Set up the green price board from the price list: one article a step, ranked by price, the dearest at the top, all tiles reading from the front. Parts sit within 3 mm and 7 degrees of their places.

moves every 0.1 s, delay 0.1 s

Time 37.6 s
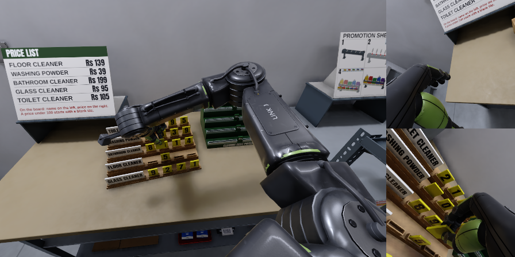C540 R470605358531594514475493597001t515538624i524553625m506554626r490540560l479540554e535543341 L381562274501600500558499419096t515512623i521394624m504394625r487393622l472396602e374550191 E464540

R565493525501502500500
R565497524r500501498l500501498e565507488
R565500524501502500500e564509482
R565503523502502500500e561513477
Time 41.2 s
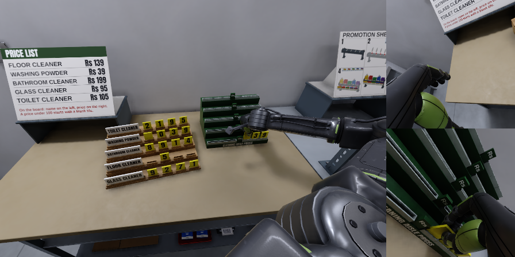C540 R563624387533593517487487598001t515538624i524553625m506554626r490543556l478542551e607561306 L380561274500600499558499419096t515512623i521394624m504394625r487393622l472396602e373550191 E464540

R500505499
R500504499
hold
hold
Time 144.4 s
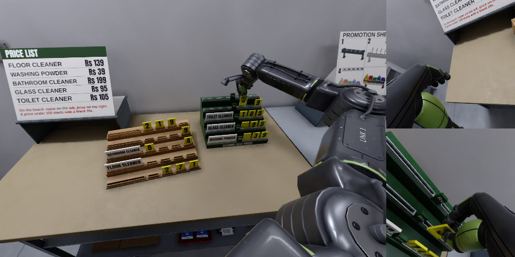C540 R561593416532594510487494599001t515539624i524555625m506555625r490542556l478541551e592553323 L380561274500600499558499419096t515512623i521394624m504394625r487393622l472396602e373550191 E464540

R517502509
R510502505
R504501502
hold
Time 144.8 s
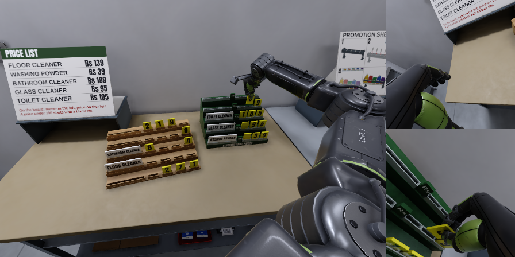C540 R569594420532594510487494599001t515539624i524555625m506555625r490542556l478541551e592554324 L380561274500600499558499419096t515512623i521394624m504394625r487393622l472396602e373550191 E464540

hold
hold
R500500498501500500500
R500501497502499501500
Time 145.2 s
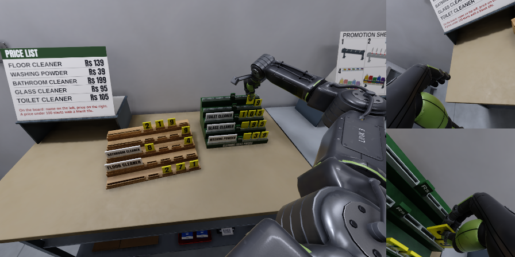C540 R570595421532594510487494599001t515539624i524555625m506555625r490542556l478541551e592554324 L381561274500600499558499419096t515512623i521394624m504394625r487393622l472396602e373550191 E464540

R500503497502499502500
R500504498
R500504499
R499504499
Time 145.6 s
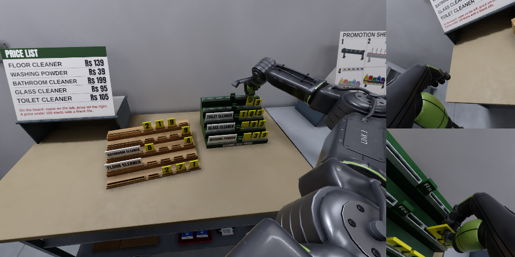C540 R570597421530594512486492599001t515539624i524555625m506555625r490542556l478541551e593555322 L380561274500600499558499419096t515512623i521394624m504394625r487393622l472396602e373550191 E464540

R499504499
R500504498
R500504498
R500504498
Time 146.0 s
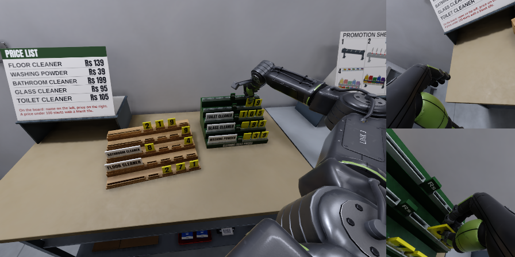C540 R570599421531594512486492599001t515539624i524555625m506555625r490542556l478541551e593555322 L380561274500600499558499419096t515512623i521394624m504394625r487393622l472396602e373550191 E464540

R500504499
R500503499
hold
hold
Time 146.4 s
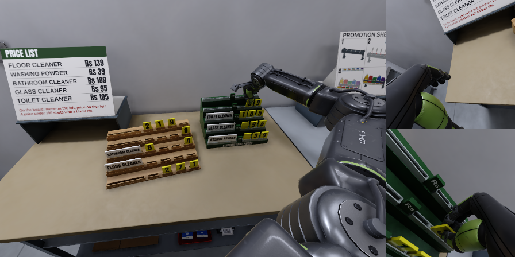C540 R570601421530594512486492599001t515539624i524555625m506555625r490542556l478541551e593556322 L381561274500600499558499419096t515512623i521394624m504394625r487393622l472396602e373550191 E464540

Rt501508497i499497498m500496498
R500499498t500503499i500499499m500499499
R500498498t500499500i500501500m500501500
R500496498t500497500i500503500m500503500
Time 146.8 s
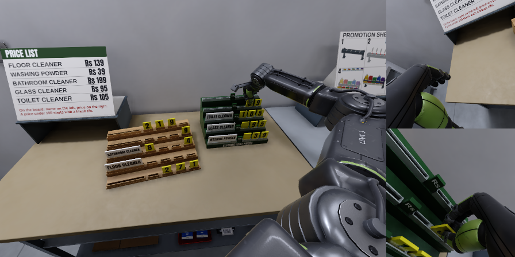C540 R570602421530594512486492599002t515539624i524556625m507556625r490542556l478541551e593556322 L380561274500600499558499419096t515512623i521394624m504394625r487393622l472396602e373550191 E464540

R500487498t500495500i500505500m500505500
R496479498t500494500i500505500m500505500r500498503l500499503
R479480494t500496500i500503500m500503500r500498506e494492504
R459486490t500496500i500503500m500503500l501497504e489492509
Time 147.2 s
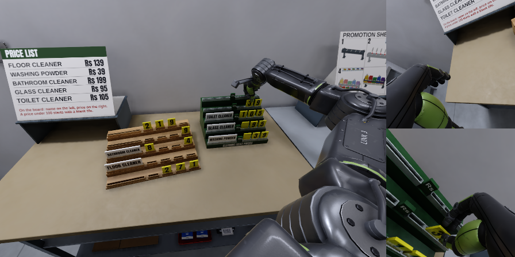C540 R570597420530594512486492599011t515534624i524560625m507560625r490542556l478541552e593555322 L380561274500600499558499419096t515512623i521394624m504394625r487393622l472396602e373550191 E464540

R444490488t500498500l501499505e482491514
R436492486r500500502
R431492484500499500500r500500502
R430494482499498500500r500500502l500500502
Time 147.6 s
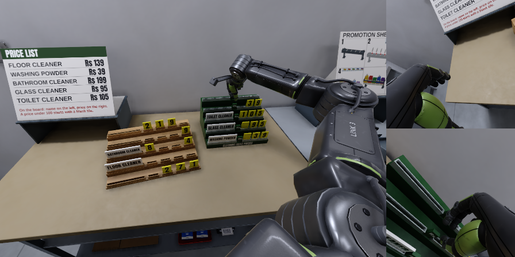C540 R548593416530594512486491599017t515531624i524563625m507563625r490540562l479539557e587551327 L380561274500600499558499419096t515512623i521394624m504394625r487393622l472396602e373550191 E464540

R432497481499497500500r500500502e466491518
R432501479499496499500r500500502e461490518
R432505478500496499500r500500502e460494516
R433509478500497499500e456497515
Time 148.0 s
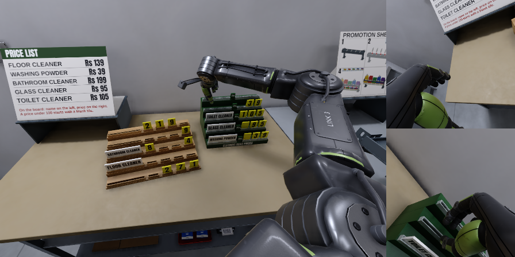C540 R515592407531594513481493598017t515531624i524563625m507563625r490540565l479539559e572548335 L381561274500600499558499419096t515512623i521394624m504394625r487393622l472396602e373550191 E464540

R433511478499497500500e450498514
R435510479499497500500e448499511
R439510480e449500507
R445509482500499500500
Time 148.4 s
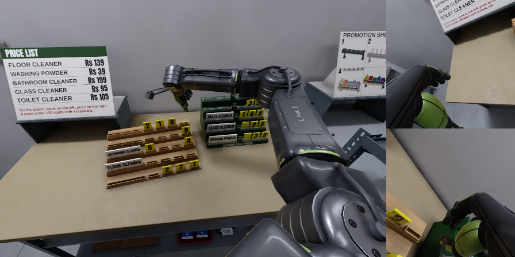C540 R487597399531594513477494597017t515531624i524563625m507563625r490540566l479539559e553547341 L381561274500600499558499419096t515512623i521394624m504394625r487393622l472396602e373550191 E464540

R453507485500499500500
R460506487500498500500
R468505490
R475505492
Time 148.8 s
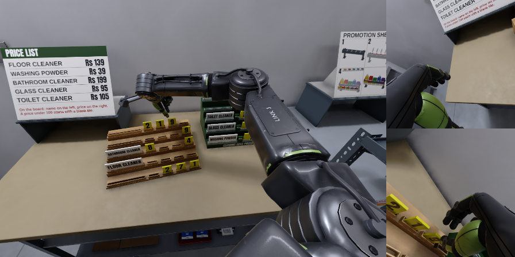C540 R467601393531594514475494597017t515531624i524563625m507563625r490540566l479539559e534548342 L381561274500600499558499419096t515512623i521394624m504394625r487393622l472396602e373550191 E464540

R483504495
R490503497
R496501498
hold
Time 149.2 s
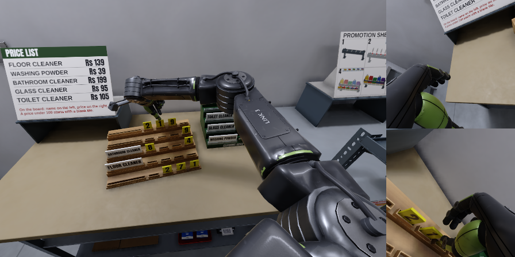C540 R461602391531594514475494597017t515531624i524563625m507563625r490540566l479539559e526550341 L381561274500600499558499419096t515512623i521394624m504394625r487393622l472396602e374550191 E464540

hold
R502499500
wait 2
R502499500
R503500501
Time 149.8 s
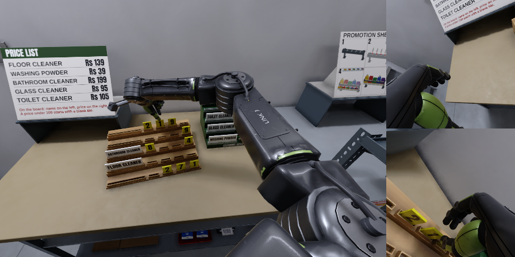C540 R460603391531594514475494597017t515531624i524563625m507563625r490540566l479539559e526550341 L381561274500600499558499419096t515512623i521394624m504394625r487393622l472396602e373550191 E464540

hold
R502499500
hold
hold
R501505499
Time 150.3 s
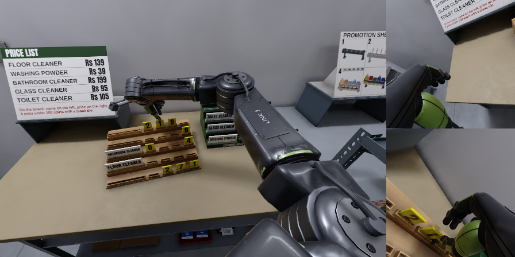C540 R461603391531594514475494597017t515531624i524563625m507563625r490540566l479539559e526550341 L381561274500600499558499419096t515512623i521394624m504394625r487393622l472396602e373550191 E464540

R501511499
R502514499e498505500
R502513499e498504500
R501511499500499500500
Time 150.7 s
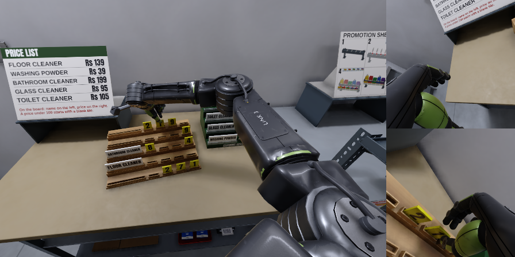C540 R461608391531594514475494597017t515531624i524563625m507563625r490540566l479539559e526551341 L381561274500600499558499419096t515512623i521394624m504394625r487393622l472396602e373550191 E464540

R501507499t500505500i500496500m500495500
R501503500500500500500
Rt500505500m500495500
Rt500505500i500496500m500495500
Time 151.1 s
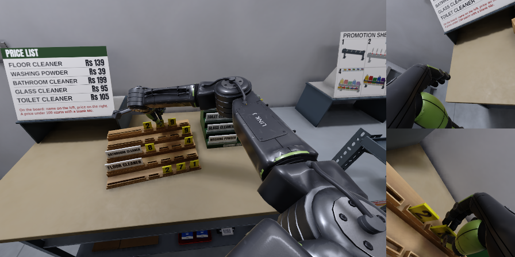C540 R461611391531594514475494597009t515535624i524559625m507559625r490540566l479539559e526553341 L381561274500600499558499419096t515512623i521394624m504394625r487393622l472396602e373550191 E464540

Rt500504500i500496500m500495500
Rt500505500m500495500
Rt500500499i500496501m500499500
Rt500500499i500496500
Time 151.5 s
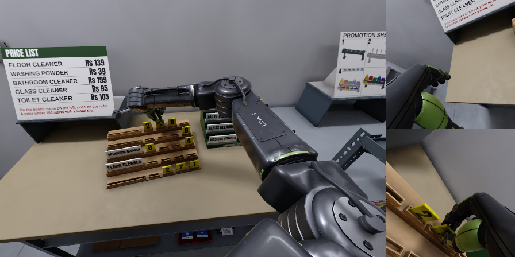C540 R461611391531594514475494597003t515538625i524556625m507555626r490540566l479539559e526553341 L381561274500600499558499419096t515512623i521394624m504394625r487393622l472396602e373550191 E464540

Ri500495500
Rt501508499i499499499m499496499
R502499499t501513497i499498499m499494498r500500497l500500498
Rt501514496i498498498m499494497l501500497
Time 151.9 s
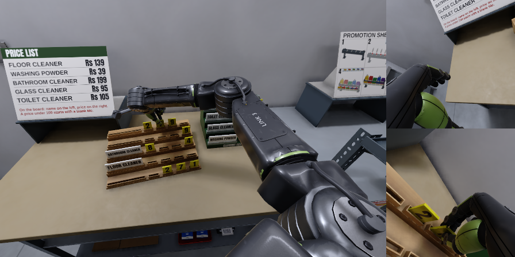C540 R461611391531594514475494597002t515537625i524554626m506554626r490540566l479539559e526553341 L381561274500600499558499419096t515512623i521394624m504394625r487393622l472396602e373550191 E464540

R501497499i499495498m500493497
R501488500r500500497l501501497
R502477500i499494498
R509465502r500500497l500500498
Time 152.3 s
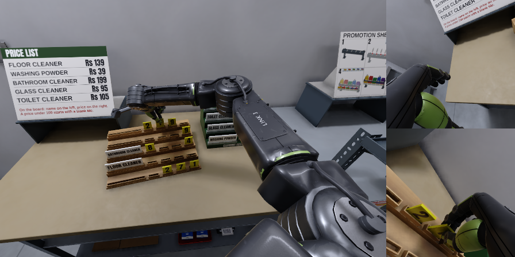C540 R461608391531594514475494597000t515539624i524555626m507554626r490540562l479540556e526552341 L381561274500600499558499419096t515512623i521394624m504394625r487393622l472396602e373550191 E464540

R519459505500501500500r500500497l500500498
R537461511501502500500e531481501
R554468516501502500500r500501497l500501498e543484501
R565477519501503501500e553491499
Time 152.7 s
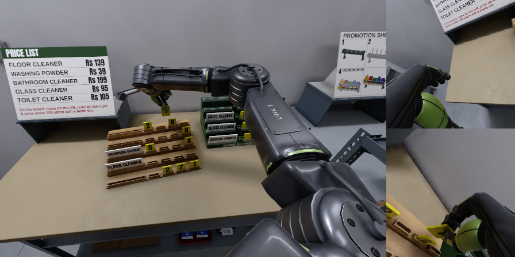C540 R472592395532594515476493597000t515539624i524554626m507554626r491540559l479540553e534545341 L381562274501600500558499419096t515512623i521394624m504394625r487393622l472396602e374550191 E464540

R568484520501503501500e554498496
R569489520501503500500r499501499l500501499e552503493
R568491519501503500500e549504490
R568491519502503500500e547505487
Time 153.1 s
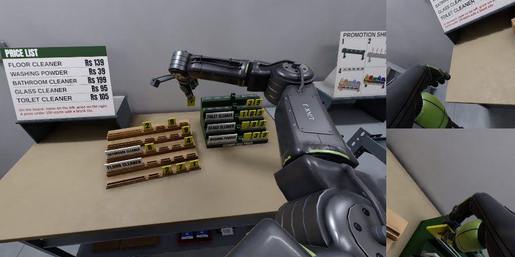C540 R500586403531594515481491598000t515539624i524554626m507554626r490541557l479541552e557543339 L381561274500600499558499419096t515512623i521394624m504394625r487393622l472396602e373550191 E464540

R569492518502503500500t501511497r500501499l500501499e544507485
R569493518502502500500e541508483
R568494517501502500500e535507483
R565497516501502500500
